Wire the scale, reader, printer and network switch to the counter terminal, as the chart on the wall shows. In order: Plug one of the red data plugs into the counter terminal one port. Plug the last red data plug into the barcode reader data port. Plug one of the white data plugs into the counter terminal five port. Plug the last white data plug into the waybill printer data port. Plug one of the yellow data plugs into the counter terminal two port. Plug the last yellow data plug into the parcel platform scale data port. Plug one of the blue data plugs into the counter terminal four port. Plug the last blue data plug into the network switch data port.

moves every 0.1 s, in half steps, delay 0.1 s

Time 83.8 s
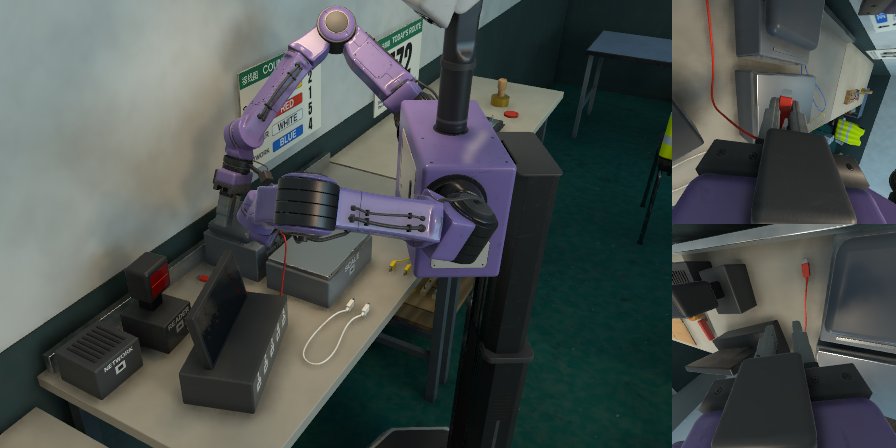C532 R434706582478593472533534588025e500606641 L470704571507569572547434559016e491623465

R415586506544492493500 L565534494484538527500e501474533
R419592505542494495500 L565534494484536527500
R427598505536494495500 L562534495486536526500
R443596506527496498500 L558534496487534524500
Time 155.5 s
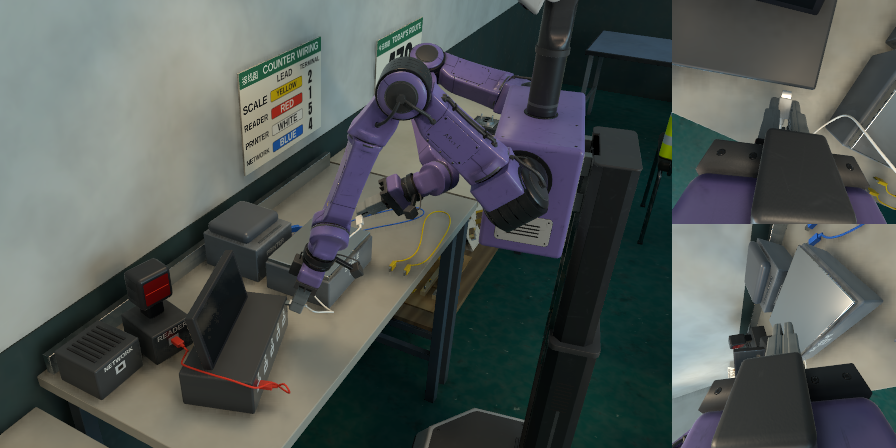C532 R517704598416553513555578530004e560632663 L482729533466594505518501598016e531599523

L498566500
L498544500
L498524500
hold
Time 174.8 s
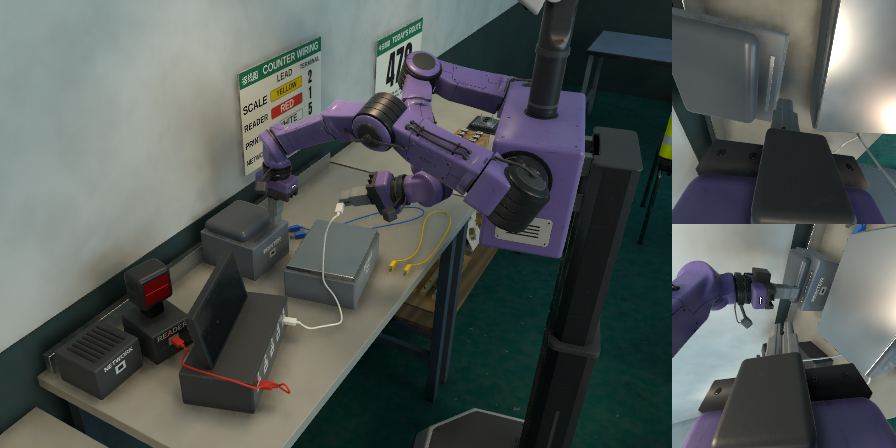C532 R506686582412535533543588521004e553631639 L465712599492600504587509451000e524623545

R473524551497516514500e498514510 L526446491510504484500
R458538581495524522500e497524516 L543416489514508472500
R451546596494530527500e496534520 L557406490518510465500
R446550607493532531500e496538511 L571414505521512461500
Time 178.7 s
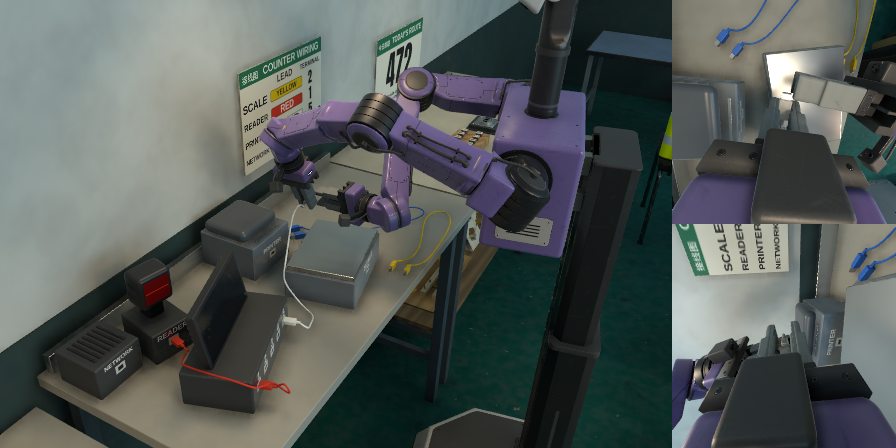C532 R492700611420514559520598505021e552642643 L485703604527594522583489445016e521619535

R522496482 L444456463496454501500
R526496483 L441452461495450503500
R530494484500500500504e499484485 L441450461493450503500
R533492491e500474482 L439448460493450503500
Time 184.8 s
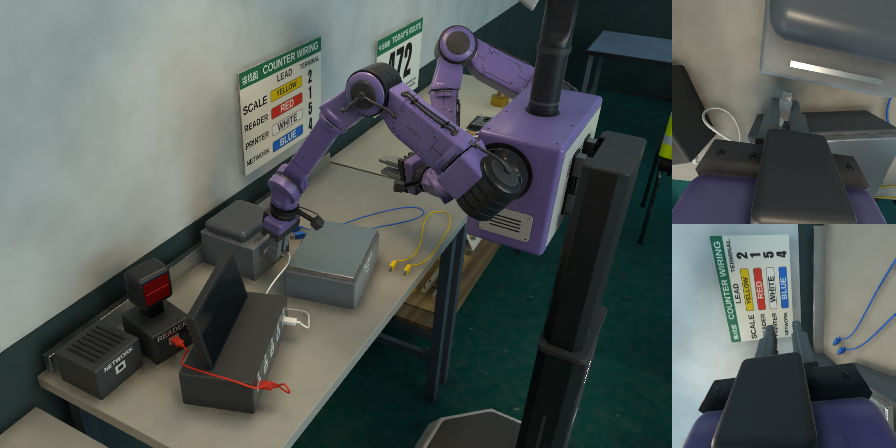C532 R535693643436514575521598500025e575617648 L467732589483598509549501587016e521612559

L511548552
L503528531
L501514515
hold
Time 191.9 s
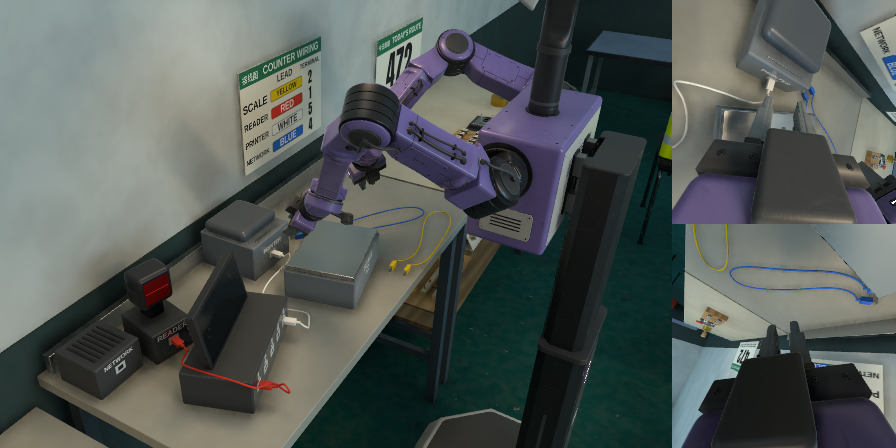C532 R523702633506580559413533464019e574620649 L476709588459570559531450581032e516605507

R483506484471534522500 L500494490525492506500
R483508484471534522500 L501492488525490507500
R485508484471536522500 L503492488525490507500
R485506484471534520500 L503490488525490507500
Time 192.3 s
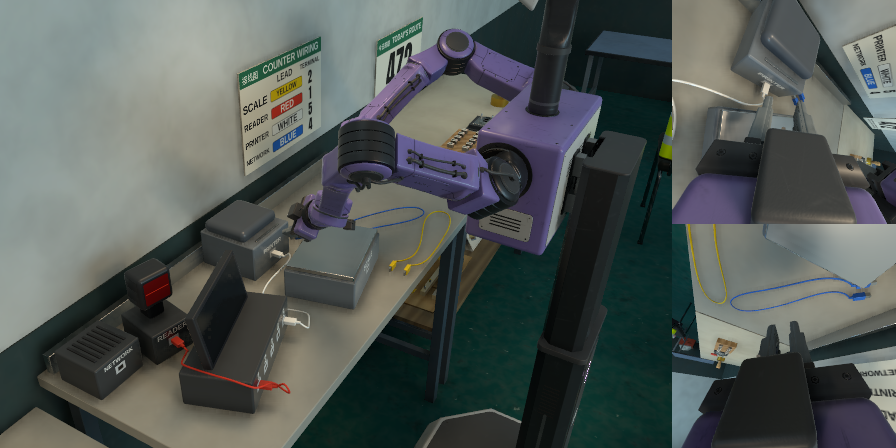C532 R520703630506589545404517478019e575621653 L476708587454559566529440575032e515615494

R483506484471534520500 L503490488525490507500
R483506484471534522500e513510536 L503490488525490507500
R481506484473536523500e515510536 L501492486525492507500
R481506484473536523500e515512536 L501492488525492507500
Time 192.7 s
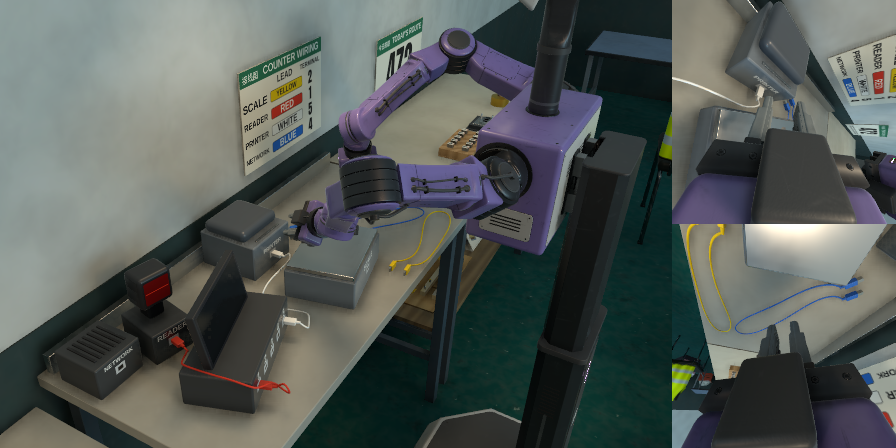C532 R517704627502596529400503496019e577621658 L476706585448548570528431567032e516625483

R479504483471534522500 L501492486525492506500
R479504483471534520500 L503492486525490506500
R479504483471534520500 L501490486525490507500
R480504481471534520500 L501490486525490507500
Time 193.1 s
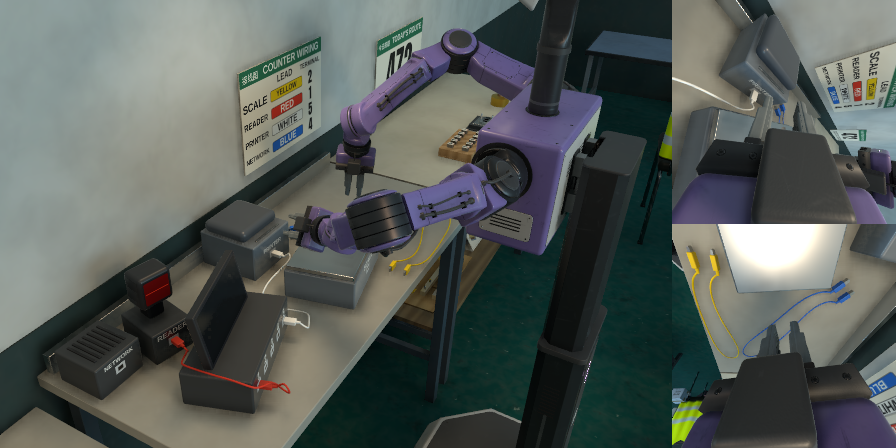C532 R514705625494599514402492516019e579623664 L476705583443536574527424559032e520637475

R481504484471534522500 L501490486523490507500
R481504484471534522500 L501492486523492507500
R483502486473532521500 L503492488519494506500
R482502488478528518500e515508524 L502494490517494506500
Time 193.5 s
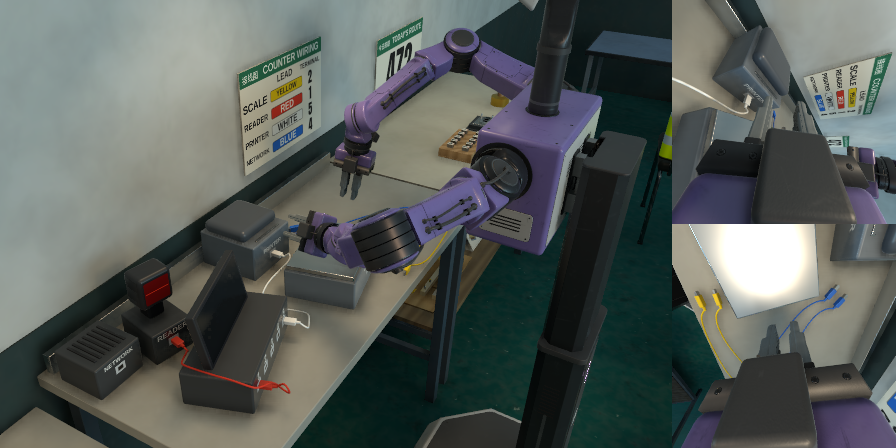C532 R511706622482598499409484538019e583624669 L476704580437523574527417549032e523644471

R488502491485520513500e510510519
R493500496e506508511 L501498496
Re503502505
hold
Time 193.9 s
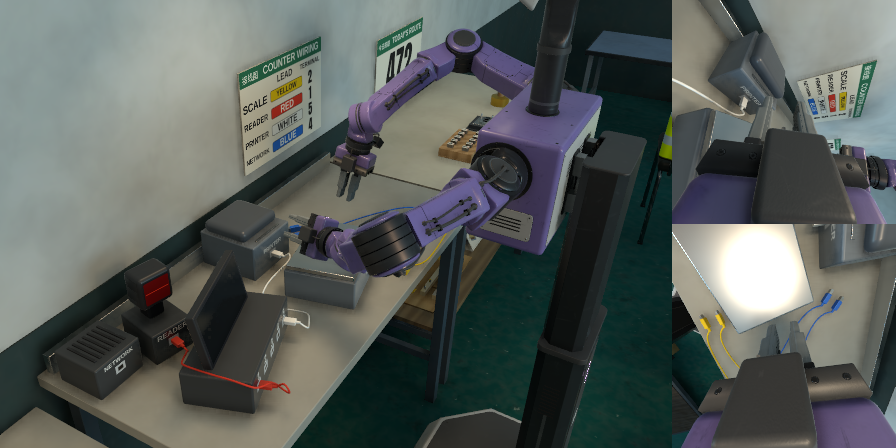C532 R509706621477597494414482547019e584625671 L477703579436518574528415545032e523645471

R500500500
hold
B499500500
B491500500
B477500500
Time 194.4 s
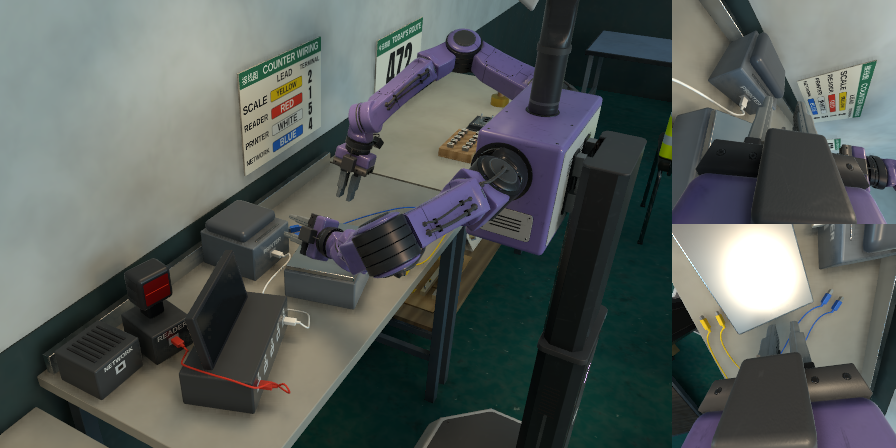C532 R509707621476597494414482547019e584625671 L477703579436519574528415545032e523645470

B462500500
R512492492500500502500 L512492492502500500500 B450500500
B442500500
L507496497 B440500500
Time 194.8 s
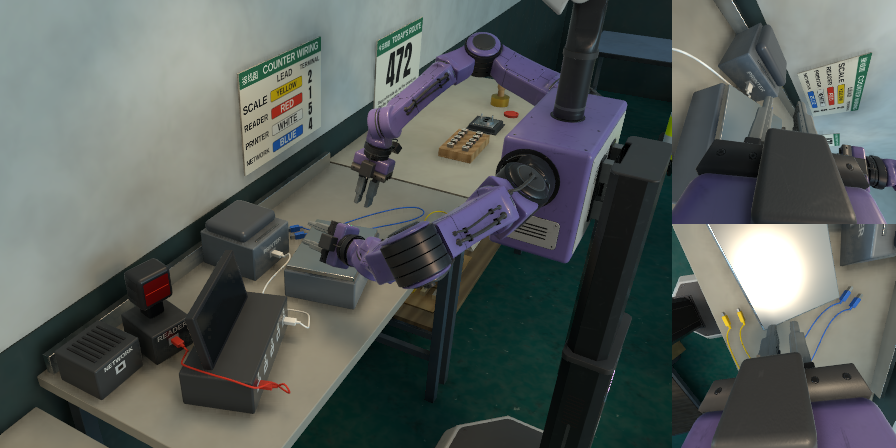C532 R523707612476597494414482547019e596625664 L491703570436519574528415545032e535645463

B443500500
B450500500
B461500500
B475500500
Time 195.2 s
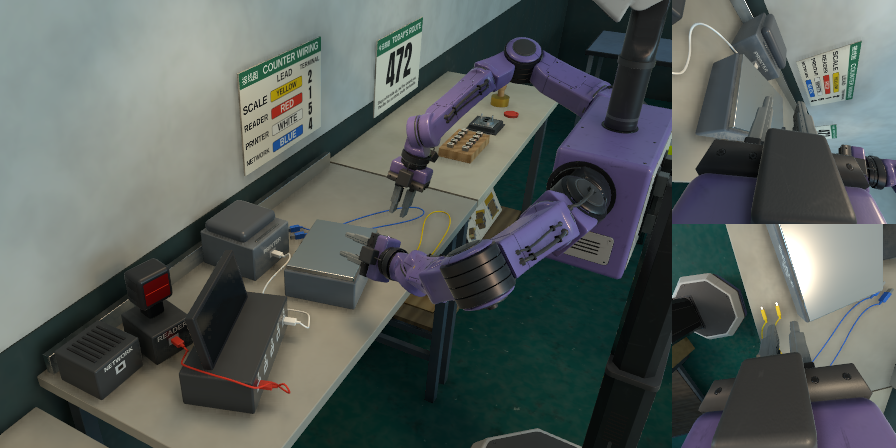C532 R544706599476597494414482547019e617625652 L511703558436518574528415545032e555645451

hold
hold
hold
hold
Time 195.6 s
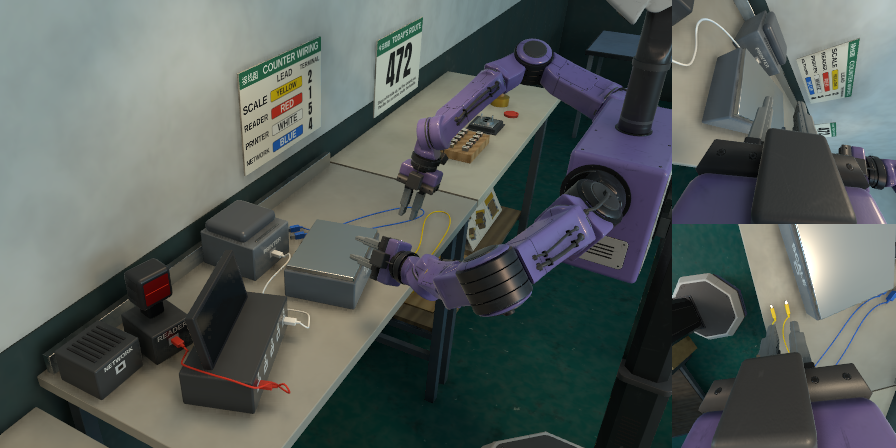C532 R547706597476597494414482547019e622625648 L515703556436518574528415545032e561645447

hold
hold
hold
hold
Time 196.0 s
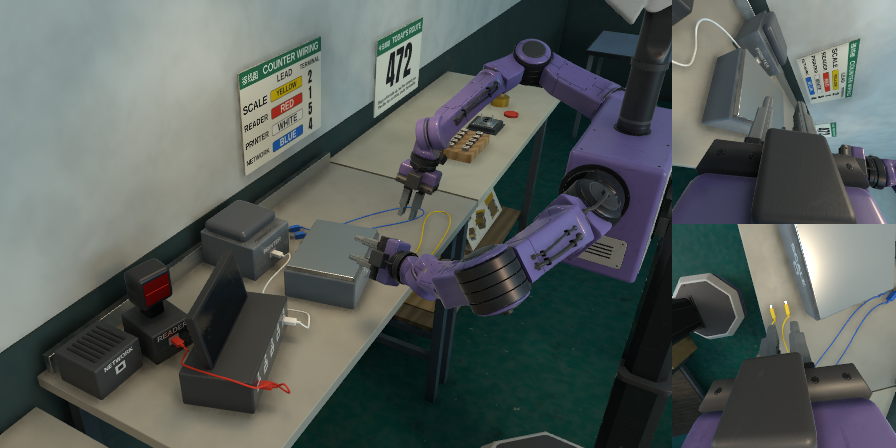C532 R547706597476597494414482547019e622625649 L515703556436518574528415545032e560645447

hold
hold
hold
R497520497
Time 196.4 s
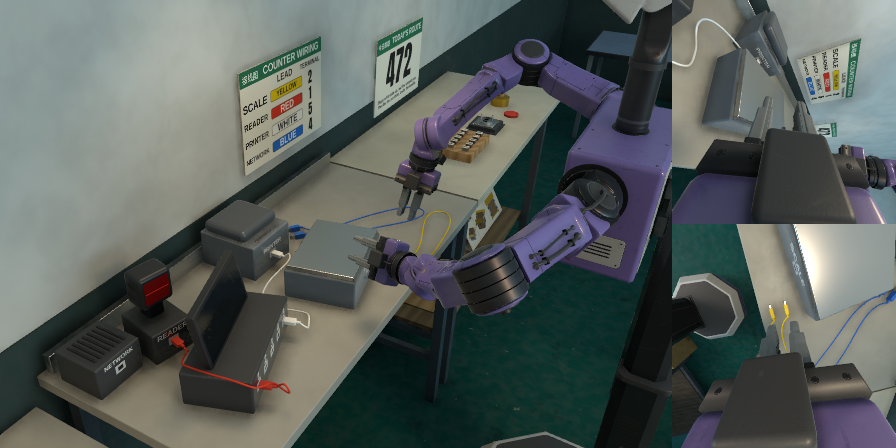C532 R547706598476597494414482548019e622625649 L514703556436518574527415545032e560645447

R491546496
R482578496500502500500
R477596495e466558478
R475610494500502500500e466568476
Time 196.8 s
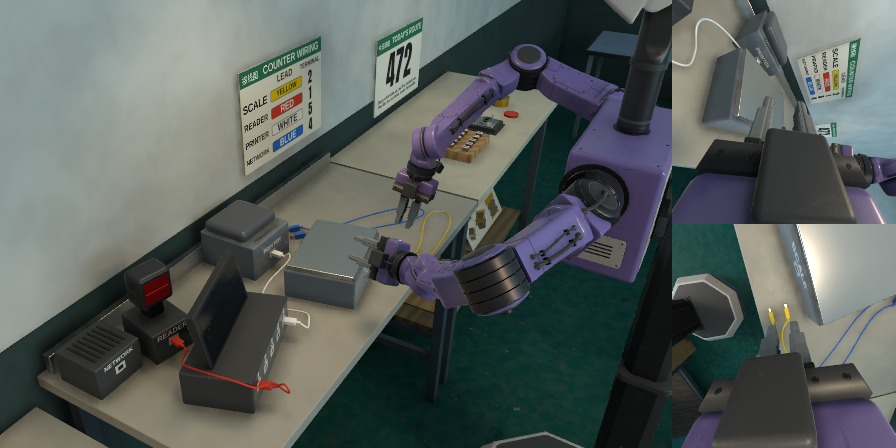C532 R545714597476597494414482548019e620628647 L514703556436518574528415545032e560645447

R475610493500502500500e467572472
R477598495e471564471
R480580496e479552475
R488550499e487536485
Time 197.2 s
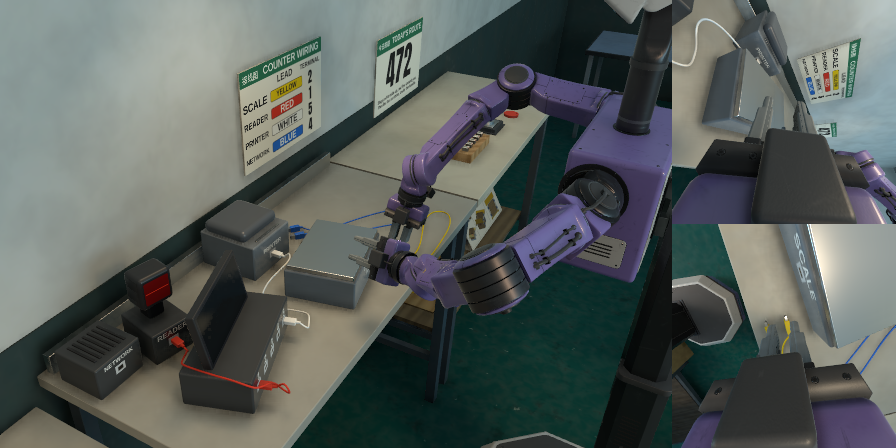C532 R541731596477597494414483549019e614639643 L514703556436518574527415545032e560645447

R494526499e493522492
hold
hold
hold
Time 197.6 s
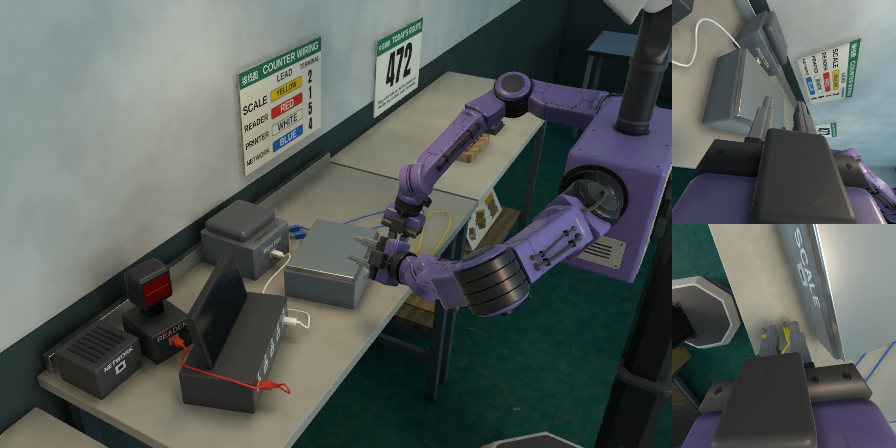C532 R540736596477597494415482549019e613644641 L514703556436518574528415545032e561645447

hold
R494522501
R490544500500498500500
R486562497500496500500
R487560495
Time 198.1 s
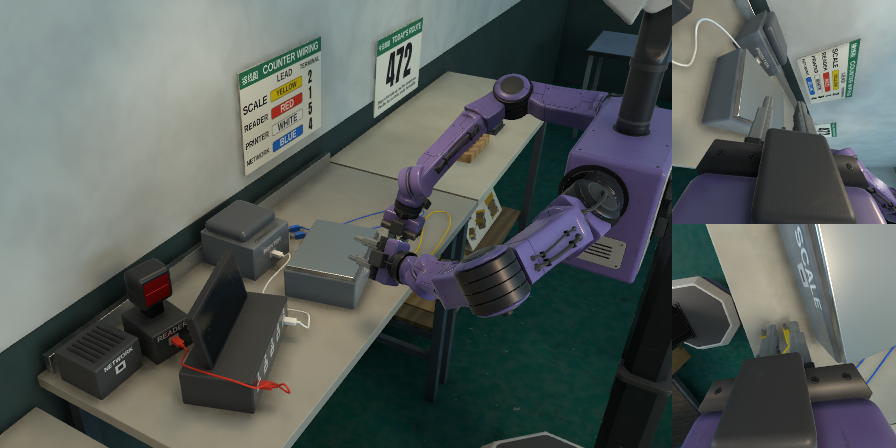C532 R539739596477597494414482549019e612646640 L514703556436518574528415545032e561646447

R491544496
hold
hold
hold
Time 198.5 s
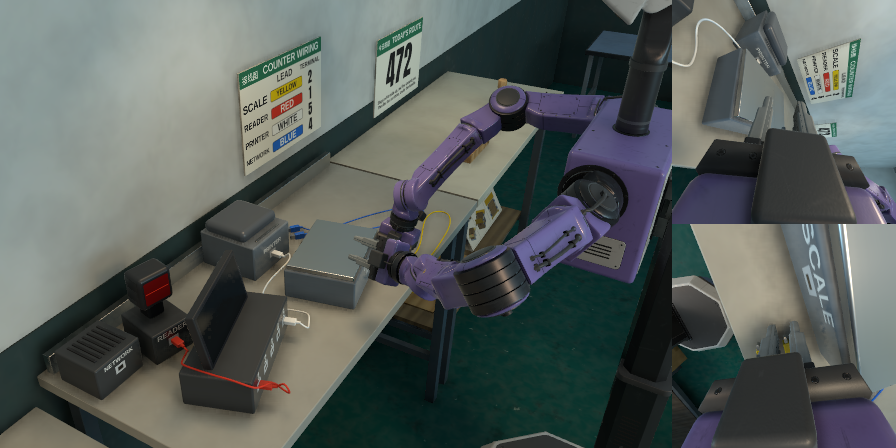C532 R537747595477597494414482547019e611651637 L514703556436518574527415545032e561646447

R500500500
R500500500500500500482
hold
hold
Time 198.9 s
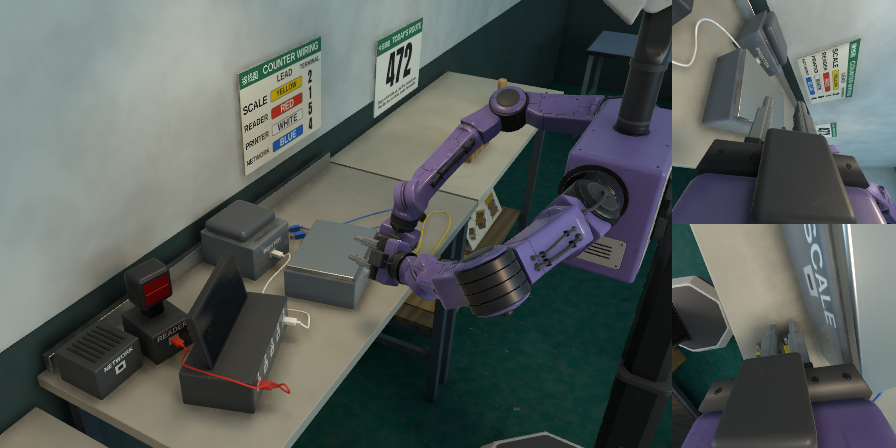C532 R537747595477597494414482547004e611651637 L514703556436518574528415545032e561646447

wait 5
R500502500
hold
hold
R505476503 L507502508
R513446507e511464527 L513506515
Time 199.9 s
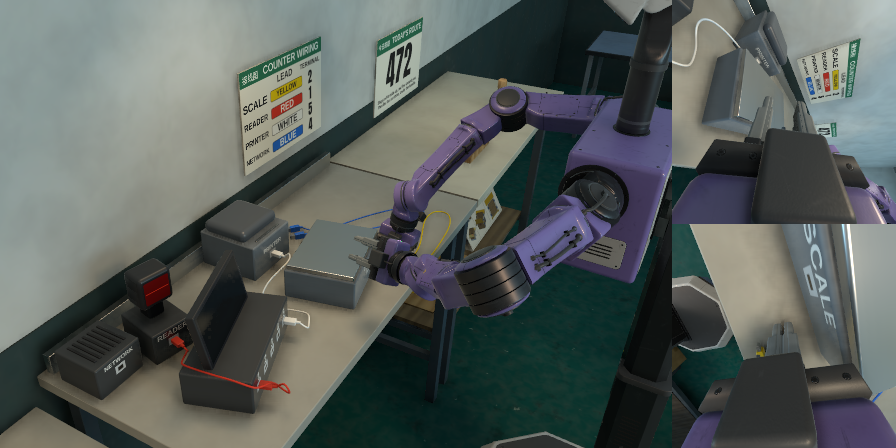C532 R537747595477597494414482547004e611651637 L514703556436518574528415545032e561646447

R520410511e522438540 L523512525
R526390512498502500500e529428545 L530516533
R525382509492508500500e531428544 L536520541
R518388504484516499500e536438543 L540524543
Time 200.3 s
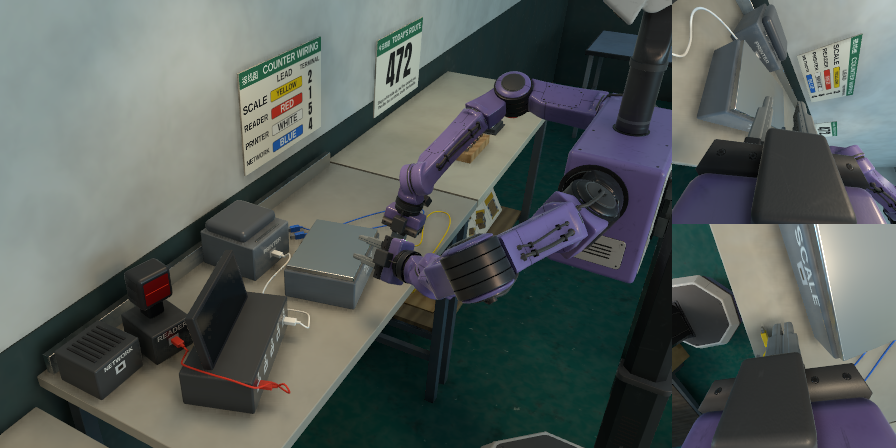C532 R540733596476597493414482548004e613644642 L518705560436518574528415545032e556643452

R507414497476524499500 L542526544
R497440493470528498500 L544526544
R491464492467532499500 L546526545
R488480491467534501500 L545526547
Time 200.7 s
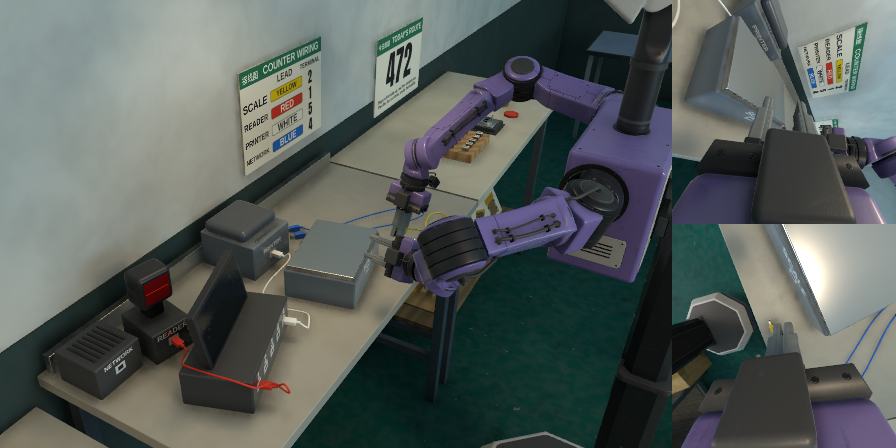C532 R541720596475596484421489560004e618636648 L524709567436518574528415545032e548643464

R486492491467534501500 L545526547
R484498490467534501500 L546526545
R482502490467534501500 L546528545
R482502490467534501500 L546528545
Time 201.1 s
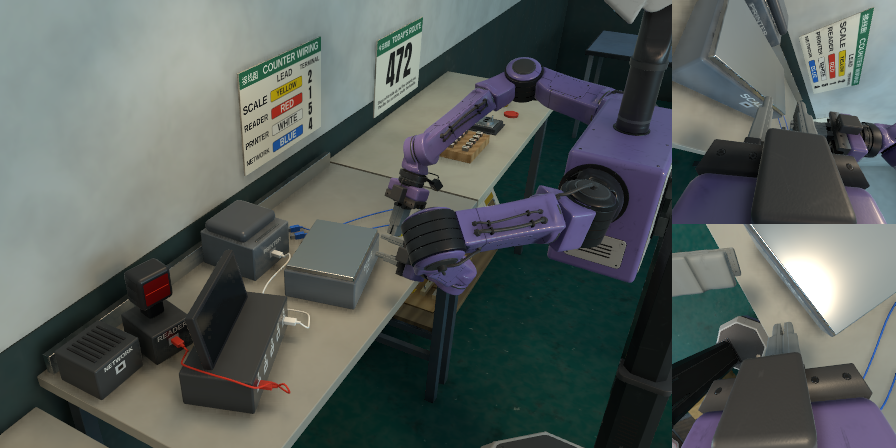C532 R539718595471591472434502575004e621637651 L532713575436518574528415545032e542646476

R482504490465532501500e514532519 L545526547
R481504492465532501500e511534517 L544524544
R481504492467534499500e515534517 L542522542
R481504492467532499500e510530512 L539522537
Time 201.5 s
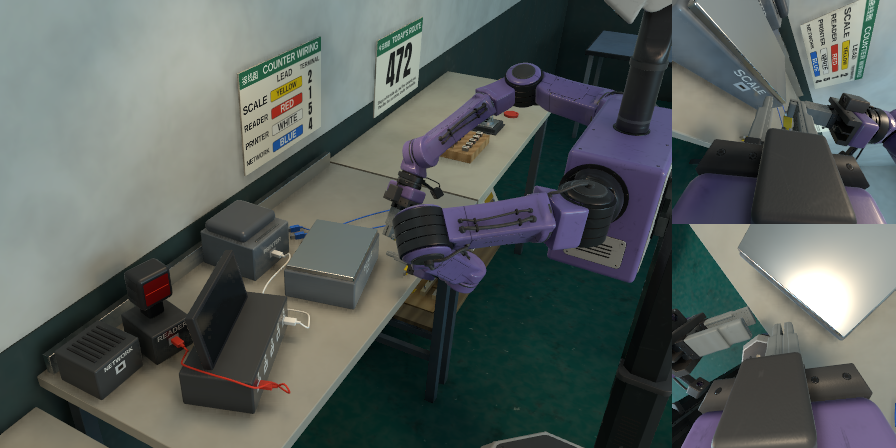C532 R536719593464585461449517584004e622642654 L539718582436518574528415545032e540651487

R485504495471530500500 L531518529
R487502495477524501500 L522512523
R493502496485516501500 L513508515
hold
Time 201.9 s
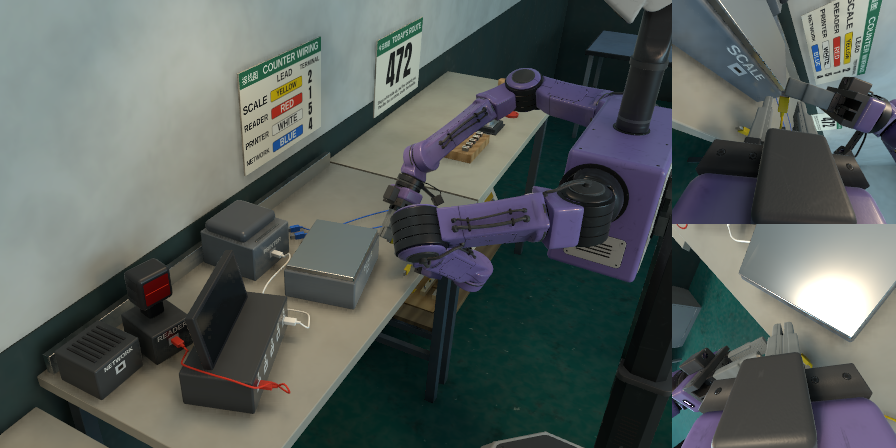C532 R533720592458579455463530588004e624646655 L543720587436518574528415545032e539655495

hold
hold
hold
hold
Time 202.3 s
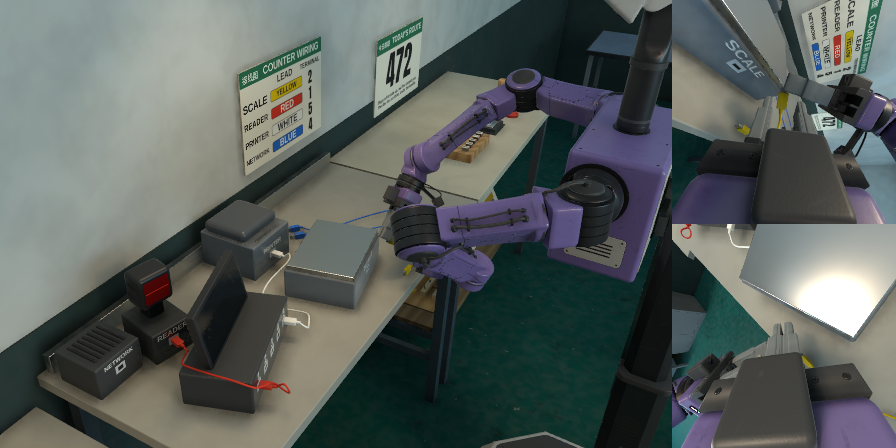C532 R533720592457578455465532588004e624646656 L544721587436518574528415545032e539656497

L492506517
L484514535
L479518549
L479520551
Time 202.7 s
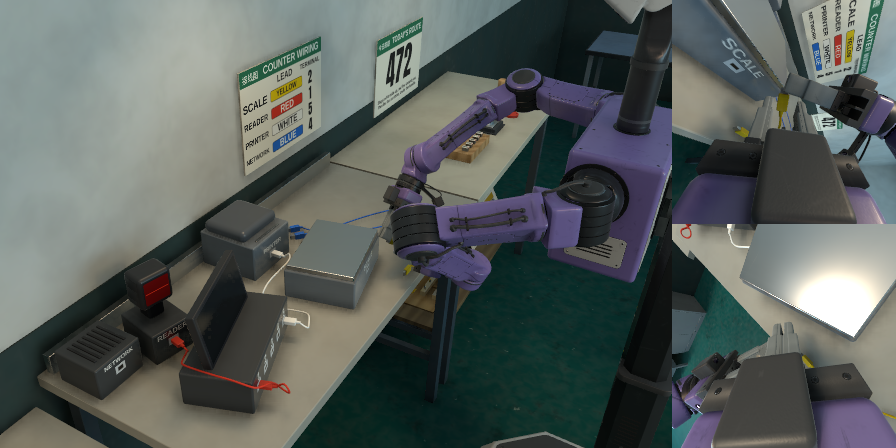C532 R533720592457578455465532588004e624646656 L542722590436518574528415545032e539656498

L486514536
hold
hold
hold
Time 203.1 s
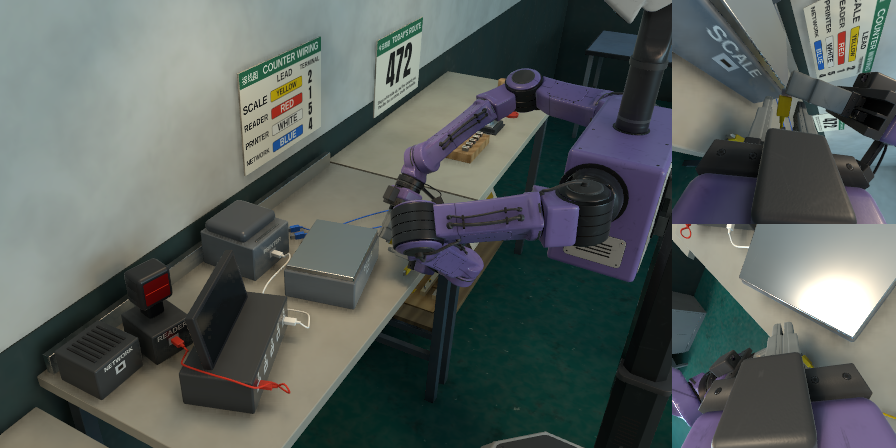C532 R533720592457578455465532588004e624646656 L540724596436518574528415545032e540658504

hold
L500500500500500502468
hold
L500500500
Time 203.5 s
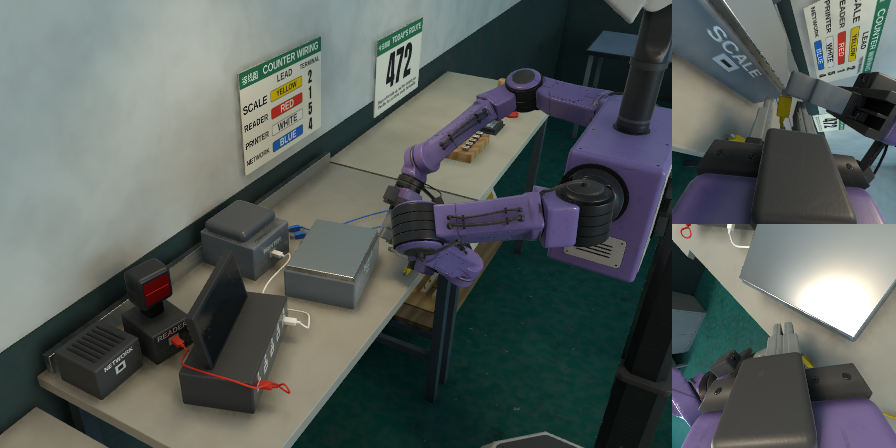C532 R533720592457578455465532588004e624646656 L540724596436518574528415545017e540658504

L500498500500500500500
hold
hold
hold
R500500500500500500517
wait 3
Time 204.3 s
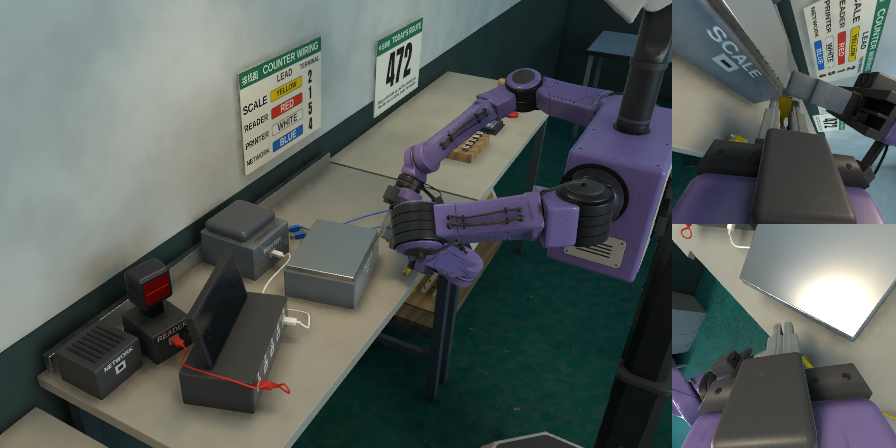C532 R533719592457578455465532588004e624646656 L540724596436518574528415545016e540658504

hold
hold
R507488508
R520468519500498500500
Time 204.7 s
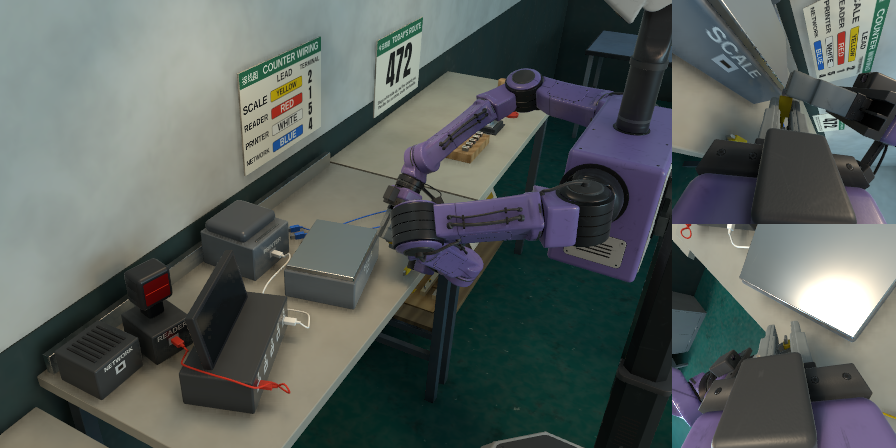C532 R533720592457578455465532588021e624646656 L540724596436518574528415545016e540658504

R531448525507492497504 L497498497496502499500
R536438522515482495500 L490494492490504500500
R534440513524472493500 L479488483484508501500e494464462
R528450502529466490500 L470484477475514501500
